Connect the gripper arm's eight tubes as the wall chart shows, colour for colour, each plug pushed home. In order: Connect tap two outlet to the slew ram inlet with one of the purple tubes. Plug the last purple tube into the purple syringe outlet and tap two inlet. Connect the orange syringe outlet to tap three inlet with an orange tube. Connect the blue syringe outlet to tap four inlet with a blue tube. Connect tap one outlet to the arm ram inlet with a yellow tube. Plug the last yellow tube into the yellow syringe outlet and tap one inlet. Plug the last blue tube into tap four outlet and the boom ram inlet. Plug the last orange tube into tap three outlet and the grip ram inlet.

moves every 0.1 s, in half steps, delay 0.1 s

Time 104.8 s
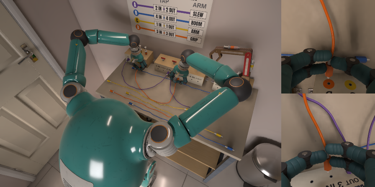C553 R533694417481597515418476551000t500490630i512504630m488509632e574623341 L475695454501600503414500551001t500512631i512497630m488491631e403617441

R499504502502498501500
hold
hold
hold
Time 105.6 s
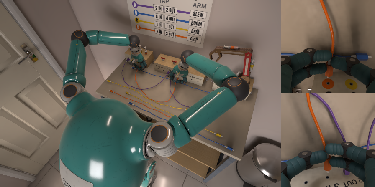C553 R533696419481597516416476548000t500490630i512504630m488509632e574625342 L476697456503600504414500552001t500512631i512497630m488491631e403618441

R511508518 L510510516503494497500
R508504513 L507506511
R505502510 L506502508
R506502508 L504500508
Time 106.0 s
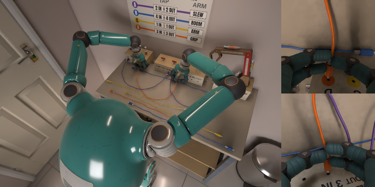C553 R535698423480597515416475549000t500490630i512504630m488509632e573627345 L478699459504600507413501549001t500512631i512497630m488491631e404619442

R506500508 L504500508
R506500508 L505500510
R507500511t500510494i500494496m500489494 L507500511
Rt500511492i500493495m500488493 L505500510t500488492i500506496m500511495
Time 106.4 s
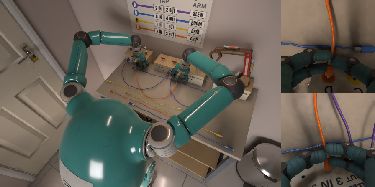C553 R536698424480597515416476549000t500490630i512504630m488509632e573628346 L478699460504600506413500549001t500512631i512497630m488491631e406620442

Rt500513491i500491494m500486492 Lt500486490i500508495m500512493
Rt500515490i500490494m500485492 L504500508t500484489i500509494m500514493
Rt500516488i500489492m500484490 Lt500482487i500510493m500515491
Rt500518487i500488492m500482489 Lt500481486i500511493m500516491
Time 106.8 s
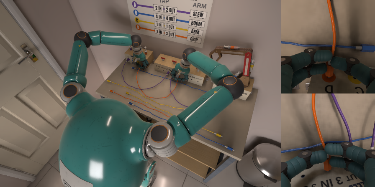C553 R536698424480597515416476549000t500490630i512503630m488508632e572628347 L479699461504600506413500549000t500512631i512498629m488492631e406620442

L504500508t500480485i500512492m500517490
R507500511i500488492 L505500510
R508498513 L508500513
R510498516 L509500518
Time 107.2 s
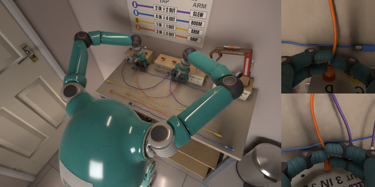C553 R536698425480597514416476549000t500490630i512503630m488508632e572628347 L479699461504600506413500549000t500512631i512499629m488492631e406620442

R511500518 L511500518
hold
R507500511500502500500 L505500510
R505500506 L502500507
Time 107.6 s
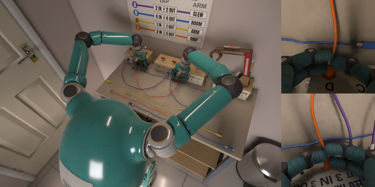C553 R537698426480597514416476549000t500490630i512503630m488508632e572629348 L479699462504600506413500549000t500512631i512499629m488492631e407621442

R501500503 L501500503
R502500501
L501500503
hold
hold
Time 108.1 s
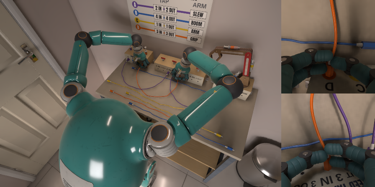C553 R537698426480597515416476549000t500490630i512503630m488508632e572628347 L479699462504600507413501549000t500512631i512499630m488492631e407621442

Li500511492
Rt500511491i500495495m500490492 Lt500487490i500504495m500510494
Rt500499498i500508500m500502497 Lt500500495i500491499m500498498
Rt500490501i500515501m500510499 Lt500508499i500483501m500490500
Rt500488500i500516501m500511499 Lt500509500i500483501m500488500
Rt500488501i500511501m500510500 Lt500509501
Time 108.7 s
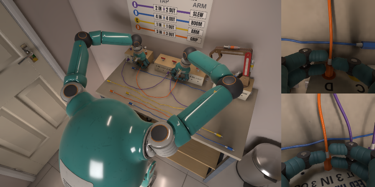C553 R537698426480597515416476549009t500486629i512512630m488513630e572628347 L479699462504600507413501549011t500516629i512488630m488487630e407621442

Rt500495500m500505500 Lt500504500i500495501m500495501
R498500499t500499500i500501500m500501500 Lt500501499i500499500m500499500
Rt500502500
R498498499 L501498498t500499500
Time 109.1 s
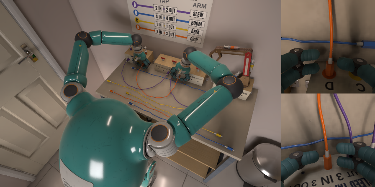C553 R537698426480597515416476549024t500478630i512520631m488520630e572628347 L479699462504600507413501549024t500521629i512480631m488480631e407621442

R498496499t500501500 L499496497
R499492497 L499492497
R497486495 L497486495
R494476492e500480494 L494478492e494480494
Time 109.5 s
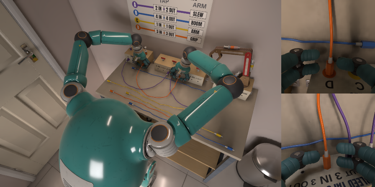C553 R536696425481597515416476549023t500480630i512520631m488519630e572628347 L479698462504600507413501549023t500521630i512480631m488480630e406620442

R497470484 L491472489
R513468466499500497500 L483476493
R534474450495500494500 L480482496500498500500
R558484443494498494500 L475486499500496500500
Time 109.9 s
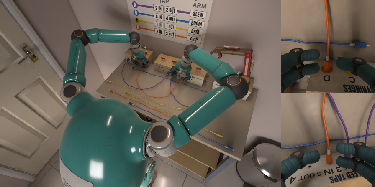C553 R538690420482597514416477549023t500480630i512519631m488519630e573624343 L476693460504600507413501549023t500521630i512480631m488480630e404617441

R575492442492498491500e522488444 L473486500497494501500
R583496442492500491500e519490445 L468488503495490503500
R587498443493500489500e517492445 L467494504495488503500
R587500443491500489500 L467498504493486502500
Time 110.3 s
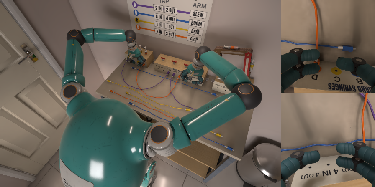C553 R554688408488599510415485550023t500480630i512519631m488519630e578621331 L470690460503600505410501544023t500521630i512480631m488480630e398615440

R586500445490498491500 L467502504492484504500
R586502445492498491500 L467506506494486505500
R584504446493500489500 L467510504497492503500
R569506452493500489500 L472510502497494501500
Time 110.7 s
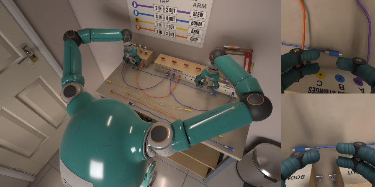C553 R573689396495600504413494550023t500480630i512519631m488519630e581622320 L463690461501600501406500534023t500521630i512480631m488480630e393616440

R551510465494500492500e503498478 L481508500
R534512477 L487506502
R521508488497500497500 L493504502
R509506492
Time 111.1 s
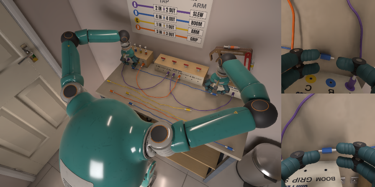C553 R584691389499600501413499550023t500480630i512519631m488519630e582622314 L459692461500600500405500532023t500521630i512480631m488480630e390617439

hold
R500500500
hold
R502502501 L499502502
R513512504 L496514511500498500500
R525524508500498500500 L493524521
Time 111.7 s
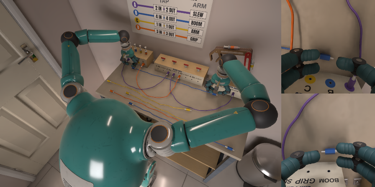C553 R584691388500600500413500550023t500480630i512519631m488519630e582622314 L459692461500600500405500533023t500521630i512480631m488480630e389617439

R529528509 L492530525
R527528508 L494530525e507508504
R518532508 L498534520500498500500
R510536509 L504534514
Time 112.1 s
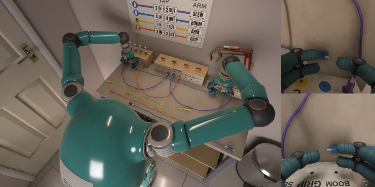C553 R590697390500600500413500549023t500480630i512519631m488519630e583625317 L457698466500600500405500532023t500521630i512480631m488480630e390620440

R504532508 L504530508
R501520503 L502520501
R496508492 L495510490
R490502484 L489504482
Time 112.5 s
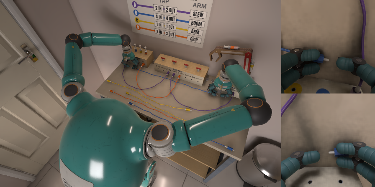C553 R591703391500600500413500549023t500480630i512519631m488519630e583627319 L458704468500600500405500531023t500521630i512480630m488480630e392622441

R486500477 L484502472m500500501
R482500469 L481502467
R482500465 L482500469
R481500467 L486496479i500501500
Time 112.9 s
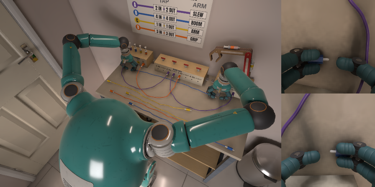C553 R588703387500600500413500549023t500480630i512519631m488519630e584627314 L455705463500600500405500531023t500520630i512480630m488481630e388621440

R485500474 L493484489
R491496482 L499470496500496500500
R496482492 L499466496500482500500e496480492
R497470497500504500500e496484492 L496470492500466500500e496480492
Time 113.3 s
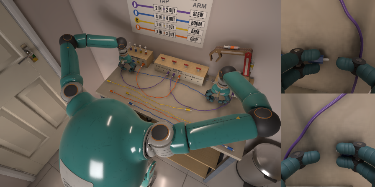C553 R585703381500600500413500549023t500480630i512519631m488519630e584626308 L453701460500600500405500530023t500520630i512481630m488481631e385620439

R497466495500520500500 L496476492500452500500i500500501e494486494
R496468492500540500500 L499482496500446500500e499488496
R494476494499554502500 L501490498498444499500
R493482496499562502500 L503494499498442499500
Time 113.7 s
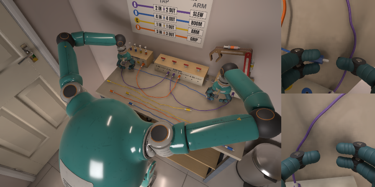C553 R585696380501600500421500562023t500480630i512519631m488519630e583623306 L453696458500600500400500498023t500520630i512481631m488481631e384616438

R496490499500566500500 L503498499500442500500
R496496501500566500500 L504500499499442502500i500500499
R497498501500566500500 L504500499499442502500
R497500501500566500500e497492501 L504500501500442500500e507488498
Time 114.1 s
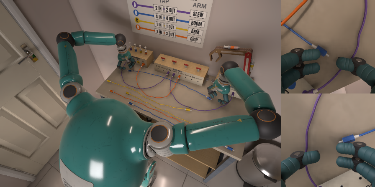C553 R583694379500600500458500591023t500480630i512519631m488519630e583623305 L453695458500600500410500456023t500520630i512481631m488481631e385616438

R496500501500566500500 L504500501500442500500
R495498503500568500500 L504500501500442500500
R497500503500568500500 L503502503500442500500
R499500504502566501500 L505500506500444500500
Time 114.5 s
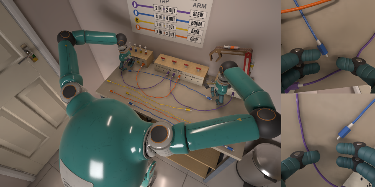C553 R583694379500600500507500600023t500480630i512519631m488519630e583622306 L454695458500600500437500422023t500520630i512481630m488481631e386614438

R499500504502566501500 L505500506500452500500
R501500504500564500500e498492508 L505500506500464500500
R502502507500554500500 L503500505500476500500
R504500508500542500500 L501500503502486501500
